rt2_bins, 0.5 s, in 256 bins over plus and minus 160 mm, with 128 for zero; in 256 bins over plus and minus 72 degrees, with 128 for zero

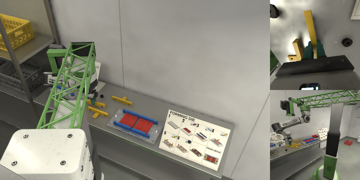R 668 59 37, 0 0 -100, 94 -33 0, 16. Base. Camera -844 -316 1475, 76 1 -65, 0 -100 -1

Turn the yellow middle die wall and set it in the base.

0 125 122 180 128 129 130 255 128 128 128
